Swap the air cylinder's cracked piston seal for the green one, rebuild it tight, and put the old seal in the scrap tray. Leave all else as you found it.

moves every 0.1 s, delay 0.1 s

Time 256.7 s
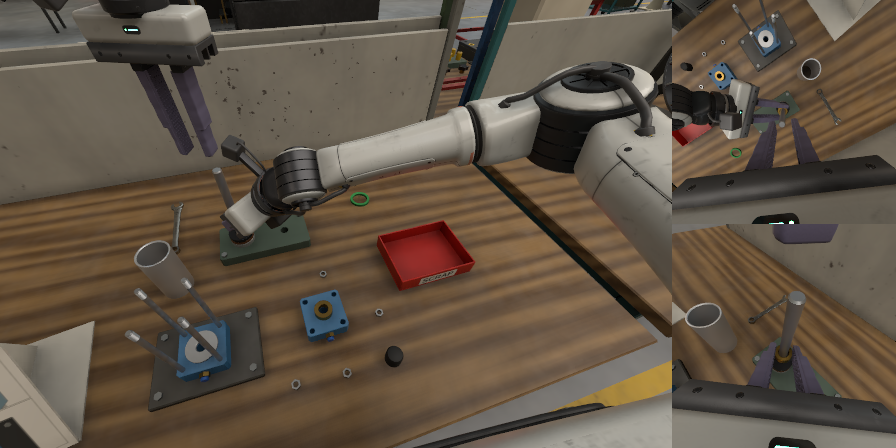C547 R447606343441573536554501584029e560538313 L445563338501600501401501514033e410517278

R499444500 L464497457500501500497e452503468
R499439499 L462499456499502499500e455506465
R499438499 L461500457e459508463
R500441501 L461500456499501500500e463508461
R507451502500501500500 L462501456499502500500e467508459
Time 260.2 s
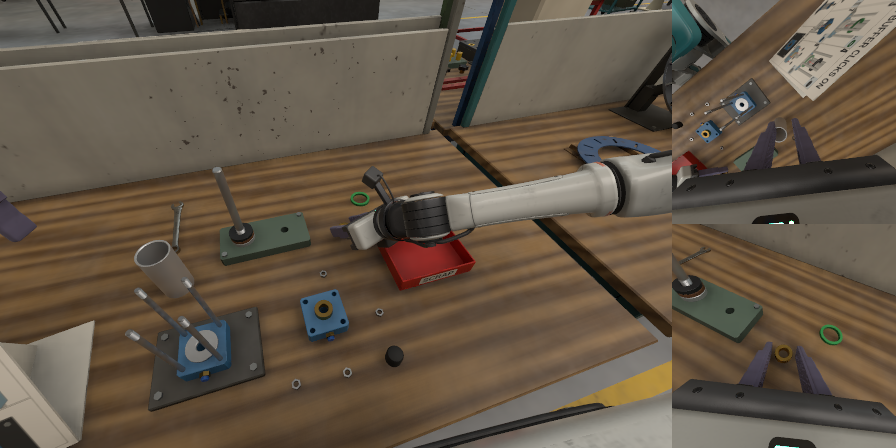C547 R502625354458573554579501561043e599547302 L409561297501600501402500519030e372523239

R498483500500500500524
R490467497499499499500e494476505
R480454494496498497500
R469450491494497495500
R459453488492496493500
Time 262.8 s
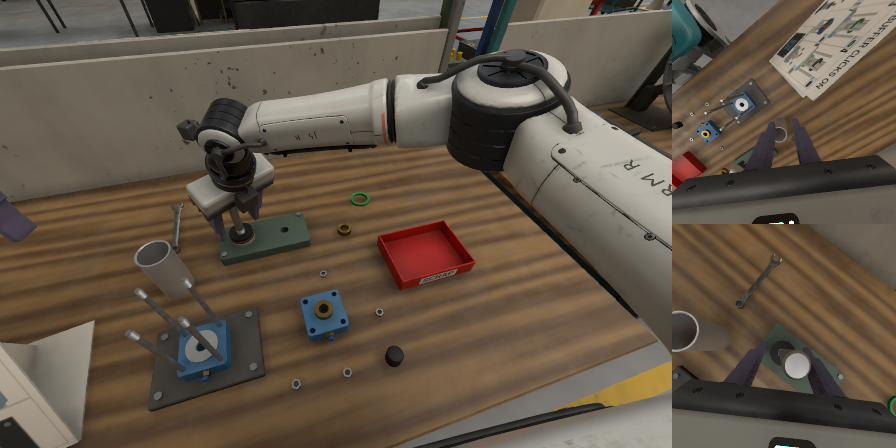C547 R447613343475594522568501573067e537534310 L409561297501600501402500519030e372523239

R499507500
R499504500
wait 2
R500500500500500500460
R500500500500500500460
R500500500500500500460
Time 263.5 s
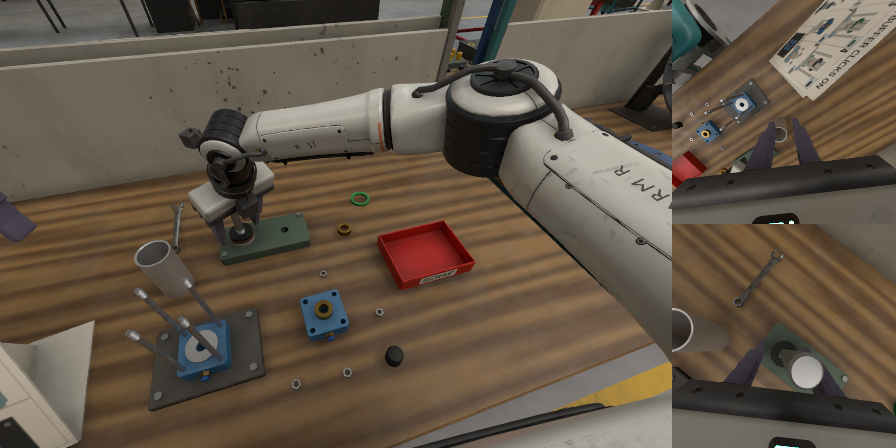C547 R446616343475594522568501573067e537536310 L409561297501600501402500519030e372523239

hold
R500500499500500500476
hold
hold
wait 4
R500492500
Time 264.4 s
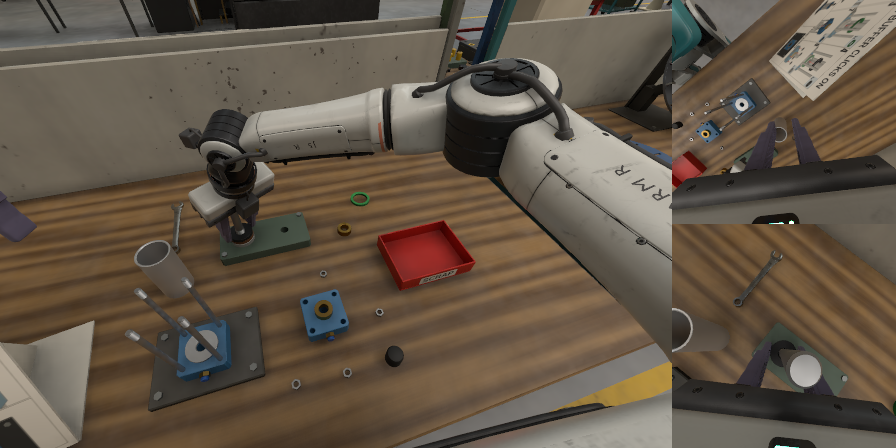C547 R446616343475594522568501573047e537536309 L409561297501600501402500519030e372523239

R500482500
R500465501
R501451501
R501444501
R501442500
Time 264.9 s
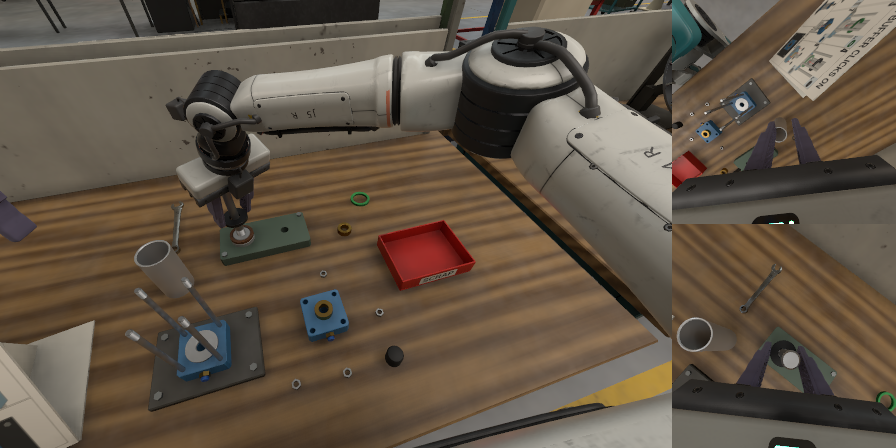C547 R446602344475594522568501573047e538529309 L409561297501600501402500519030e372523239

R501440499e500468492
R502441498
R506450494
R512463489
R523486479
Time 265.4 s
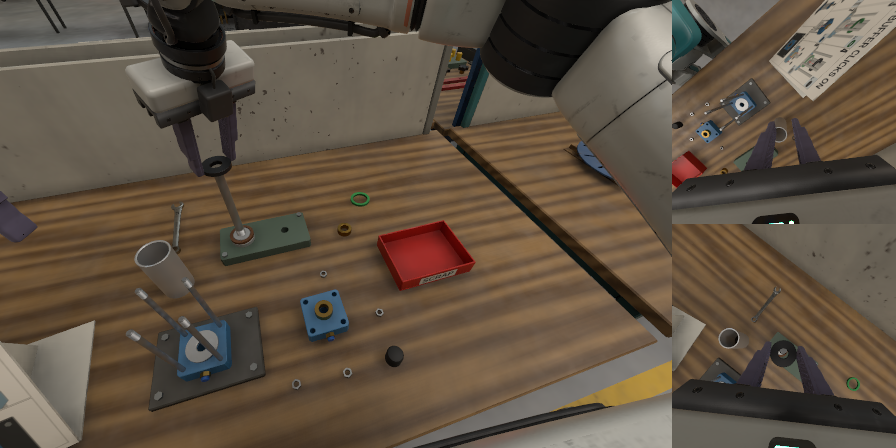C547 R448571342475594522568501573047e539514306 L409561297501600501402500519030e372523239

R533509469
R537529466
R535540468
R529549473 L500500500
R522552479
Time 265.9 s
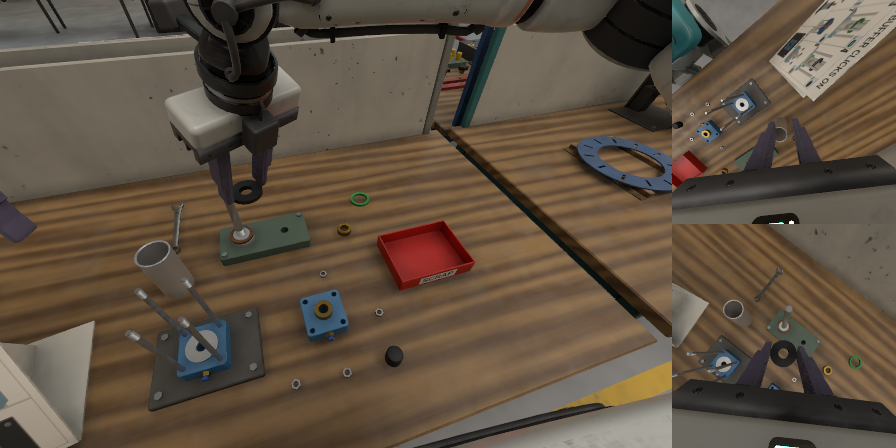C547 R464577327474594523568501573046e559511308 L409561297501600501402501519030e371523239

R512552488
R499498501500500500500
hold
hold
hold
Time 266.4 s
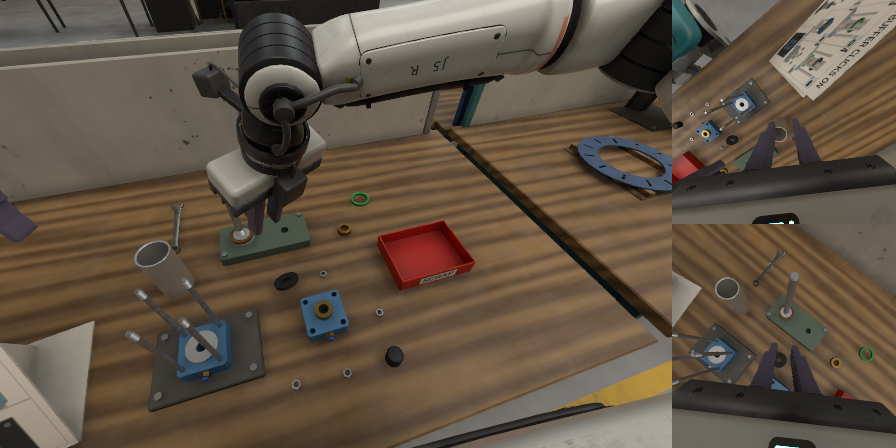C547 R469588323474594523568501573025e563515309 L409561297501600501402500519030e372523239

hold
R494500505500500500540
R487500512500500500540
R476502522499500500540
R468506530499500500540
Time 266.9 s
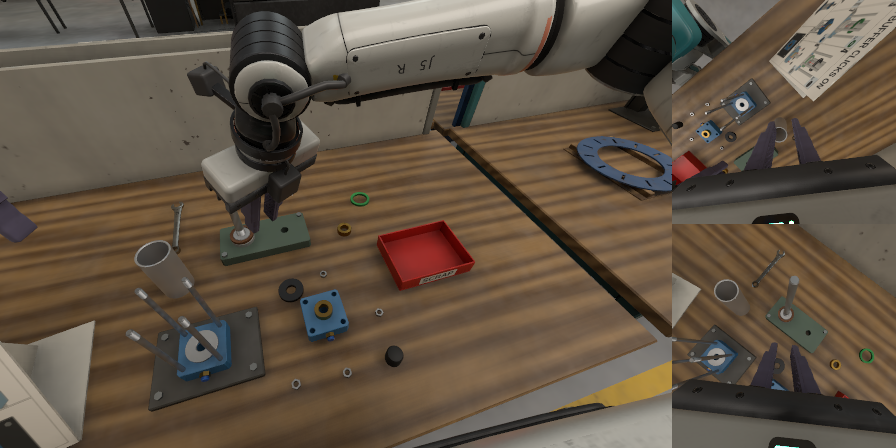C547 R466588325475594523568501573025e560516310 L409561297501600501402500519030e371523239

R467517531500499500526
R471527528
R479530520
R486528512
R490528509
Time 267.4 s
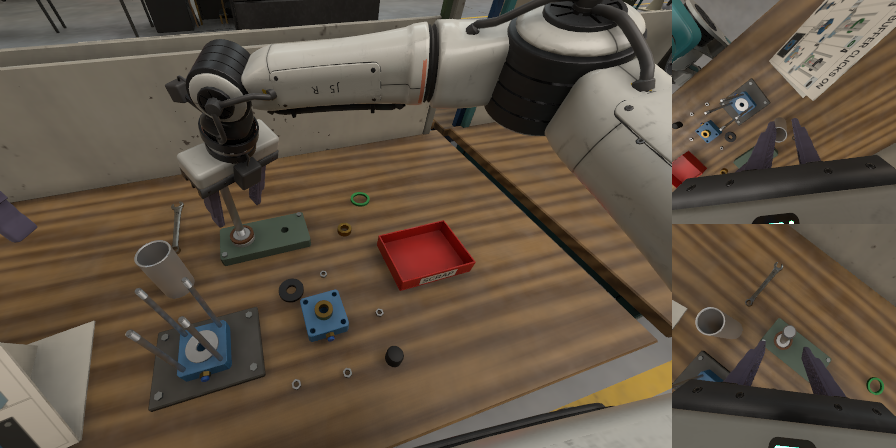C547 R451598339475595521567501574068e543526310 L409561297501600501402500519030e372523239

R492528508
R493524507
R495517505
R497510503
R498504502
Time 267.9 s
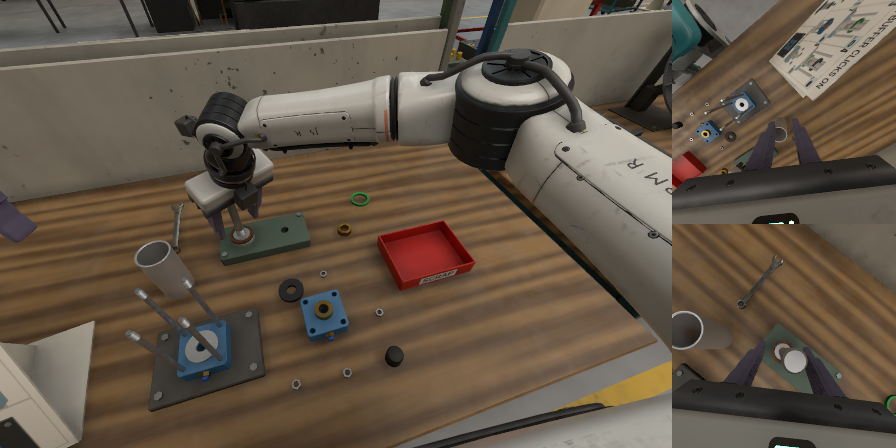C547 R447612343475594521567501574068e538535310 L409561297501600501402500519030e372523239

hold
R500500500
hold
hold
R500504499
R500508499
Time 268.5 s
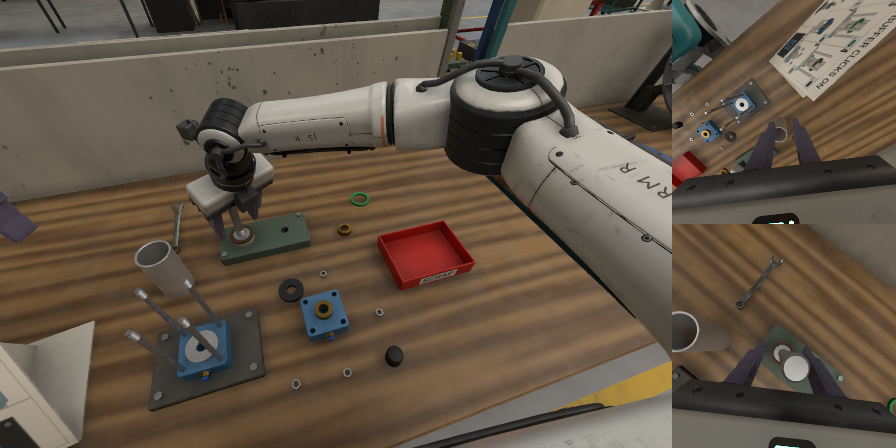C547 R446613344475594522567501574068e537536310 L409561297501600501402500519030e372523239

R500511499
R500511499
R500507499
R500503499
hold
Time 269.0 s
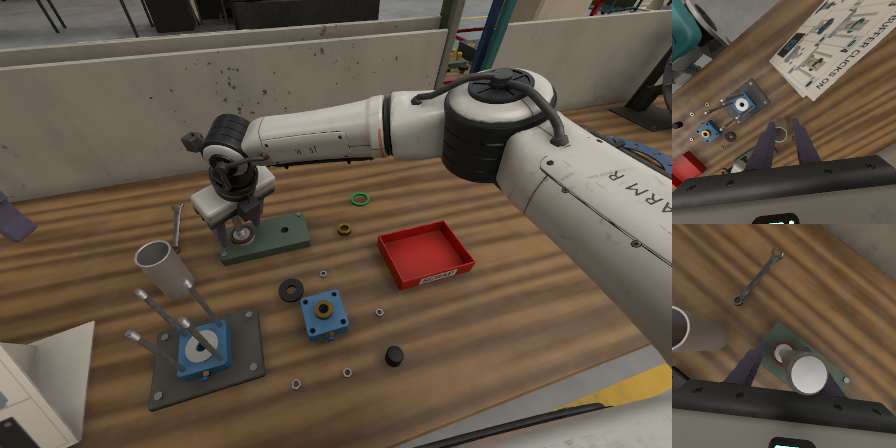C547 R446618343475594522567501574068e537538310 L409561297501600501402500519030e372523239

R501501500
R501500501500500500460
R500500500500500500460
R500500500500500500460
R500500500500500500468
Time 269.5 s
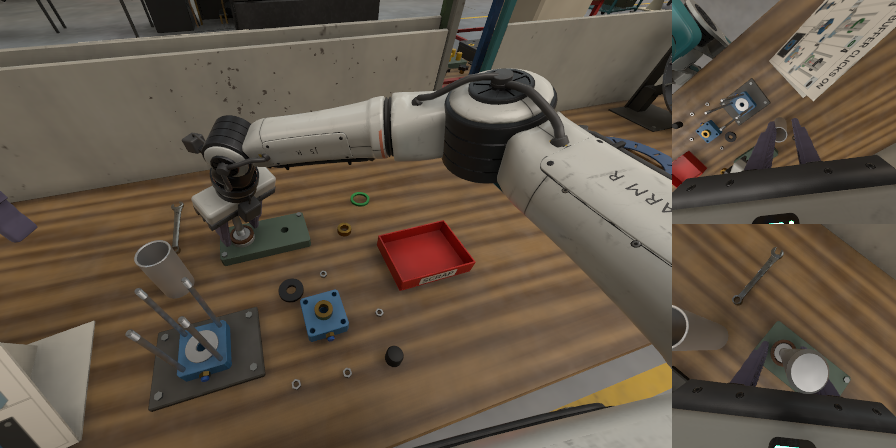C547 R446618343475594522567501574048e537538310 L409561297501600501402500519030e372523239

hold
hold
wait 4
R500492500
R500482500
R500467501
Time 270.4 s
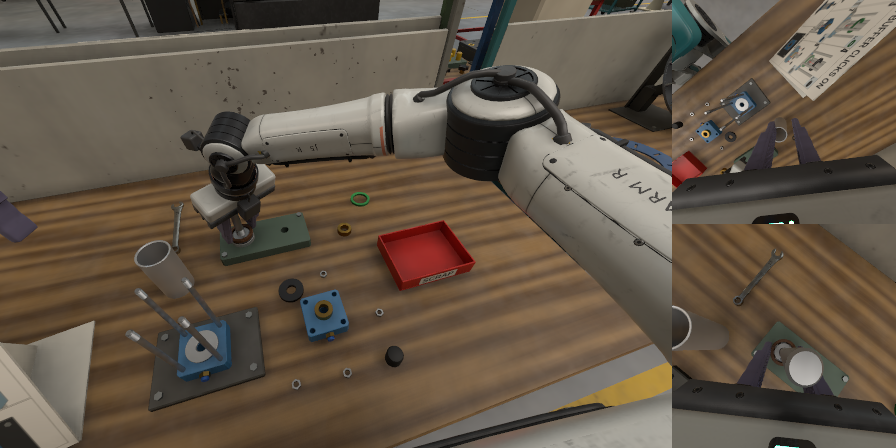C547 R446616343475594522568501574046e537537310 L409561297501600501402500519030e372523239

R500454501e501473498
R500445500
R500441499
R500439500
R501439500
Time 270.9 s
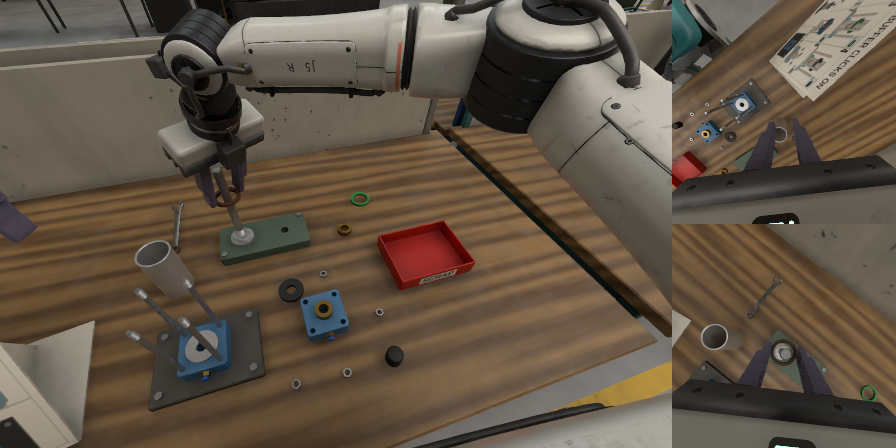C547 R446588343474594522567501574046e539524308 L409561297501600501402500519030e372523239

R503442499
R507447499500502500500
R520460499500504500500
R534474498500505500500
R549487497499507500500
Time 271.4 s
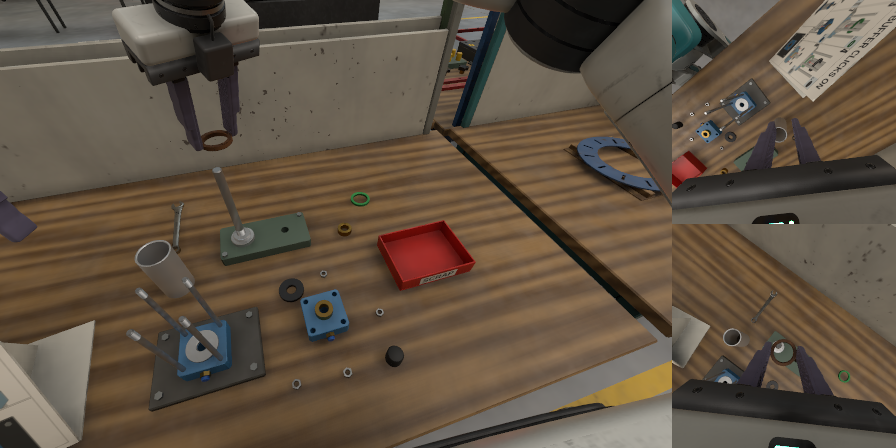C547 R453560343475594523570501571046e541510305 L409561297501600501402501519030e372523239

R559496497499509499500
R562501496499509499500
R562506495499509499500
R560518495499510499500
R558531496499509499500e552511492
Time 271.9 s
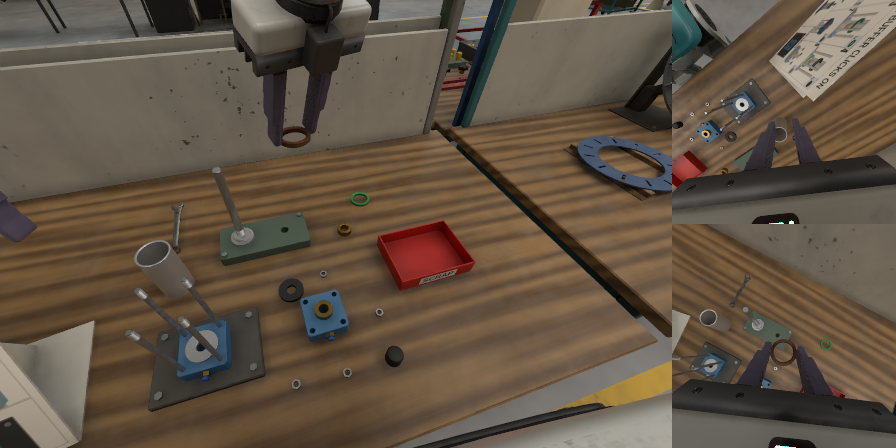C547 R485559341479594527581501559046e571507305 L409561297501600501402501519030e372523239

R553541496499508499500
R550544496499508500500
R549546496499508500500
R550547497499507499500
R550547496500507499500
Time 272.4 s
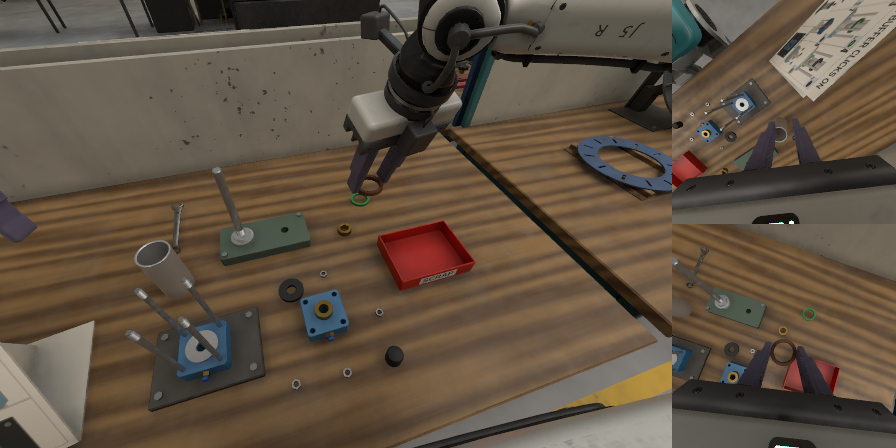C547 R514583339483594529589502545046e597517300 L409561297501600501402501519030e371523239

R549547496500508500500e536523478
R549546496500508500500e534522475
R547544497500507499500e530522475
R537537497500506499500e523517479
R525527497500504500500
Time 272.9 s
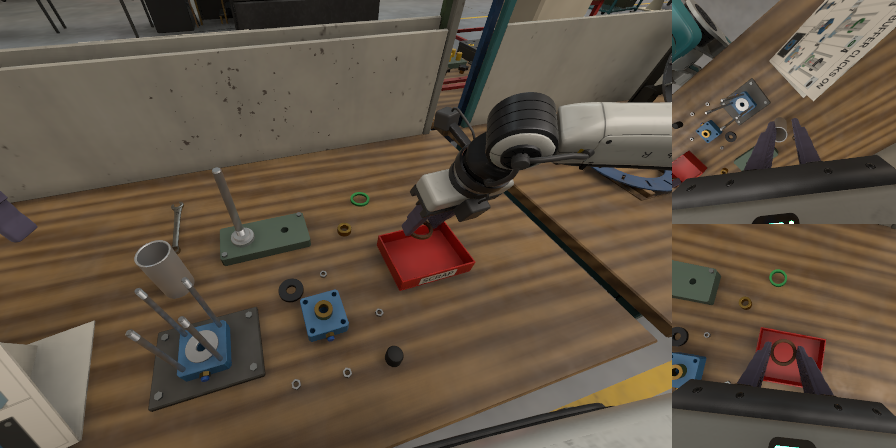C547 R540608337488594531595501532046e617531287 L409561297501600501402500519030e371523239

R513516498
R504507499
R500502500
hold
R500500500
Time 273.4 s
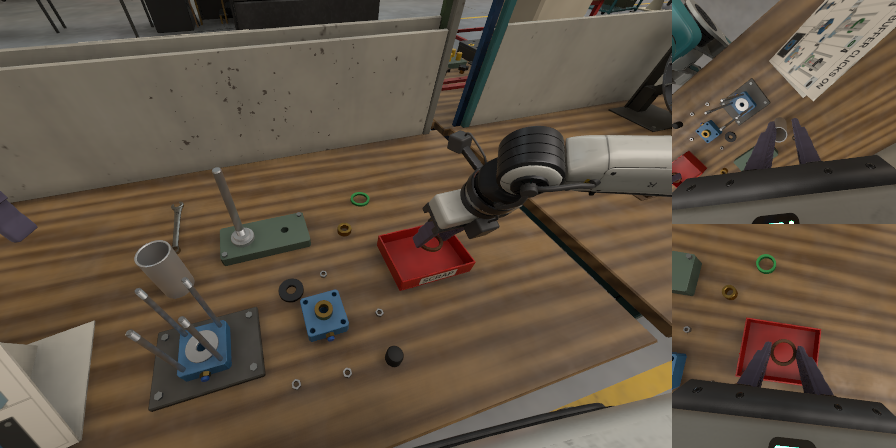C547 R545614337489594531595501530046e621535283 L409561297501600501402500519030e371523239

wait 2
R500507500
R500515499
R499521499
R500523499
R500518500
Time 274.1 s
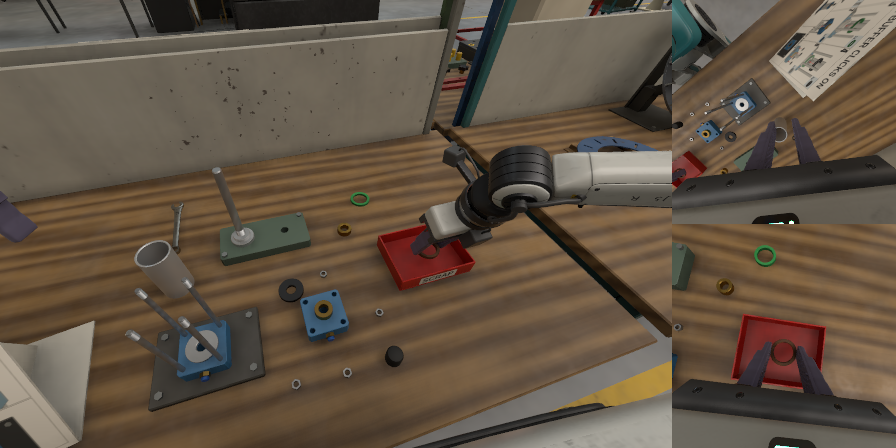C547 R545621336489594531595501530046e620536284 L409561297501600501402500519030e372523239

R500510501
R500505500
R500502500
R500501500
hold
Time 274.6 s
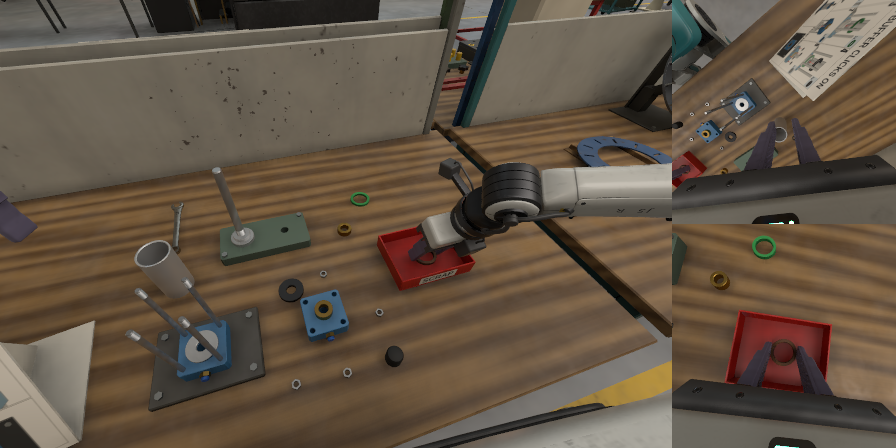C547 R545626337489594531595502530046e620538285 L409561297501600501402500519030e372523239

hold
R500500500500501500518
hold
hold
hold
hold
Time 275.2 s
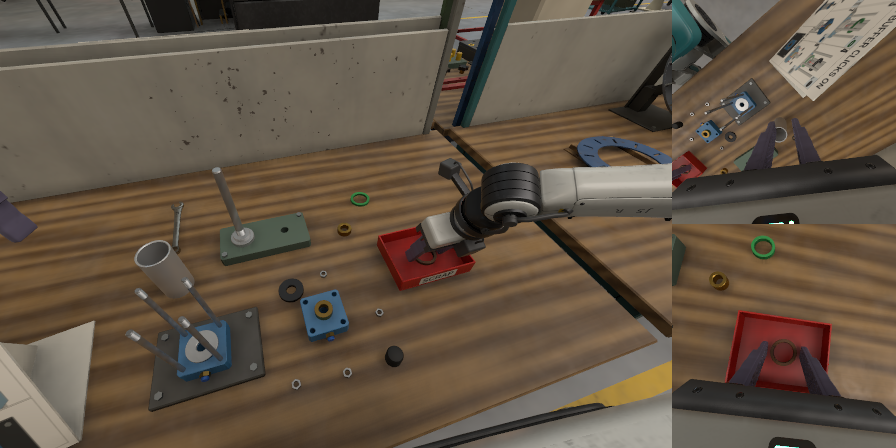C547 R545626337489594532596501529064e620539285 L409561297501600501402500519030e372523239

hold
R500499500
R500493500
R500485499
R500473500
R499463502500499500503e503485495
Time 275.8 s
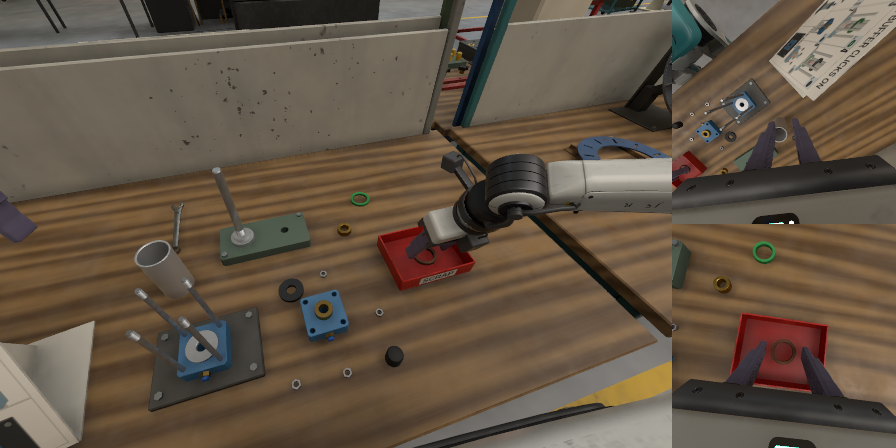C547 R545621336489594532596502529064e620538284 L409561297501600501402500519030e372523239

R493464510499497500500
R487472519499496500500
R478484530500494499500
R471494539500492500500
R468500543500490500500
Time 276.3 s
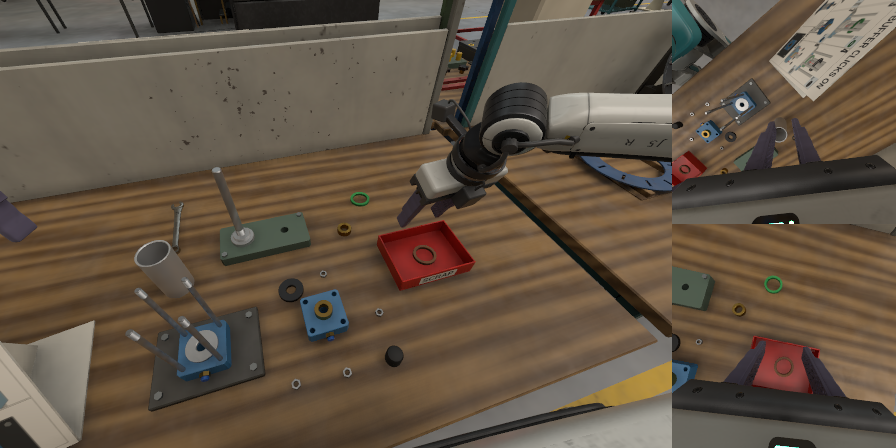C547 R538606347487594530593501537067e616531289 L409561297501600501402500519030e371523239

R468502544501490500500
R468505544501490500500e463501526
R469509543501490500500e461504524
R470520541501491500500e461513521
R473529538501492501500e460519519
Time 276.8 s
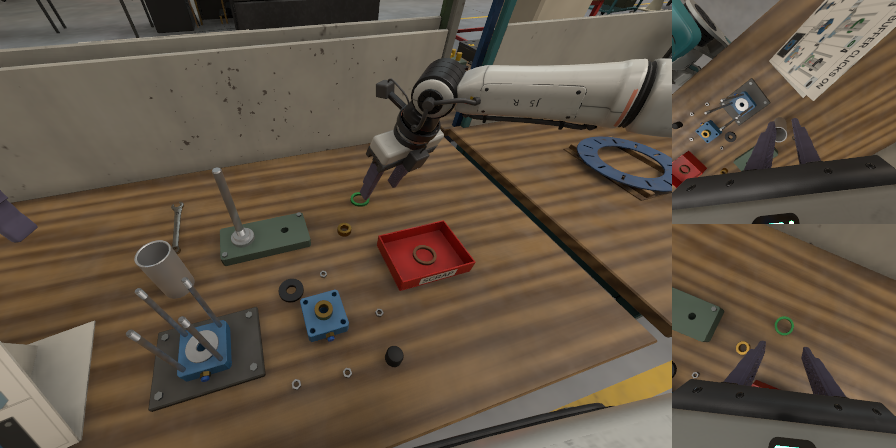C547 R520609370482595526584501554067e595531304 L409561297501600502402500519030e372523239

R481528528501494501500e469518513
R489521518501497500500e480516507
R495512509e491510503
R499506503501499500500e498504501
R500502501
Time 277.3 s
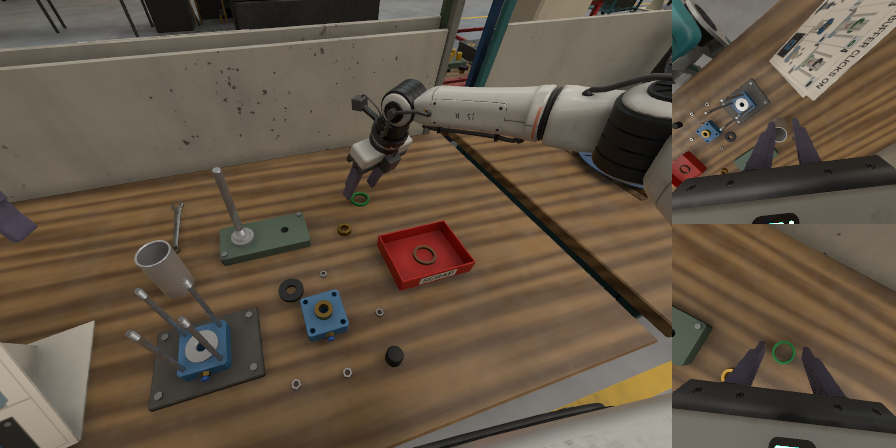C547 R512620381479595525580502560067e580540310 L409561297501600501402500519030e372523239

hold
hold
R500506500
R500511501
R500514501
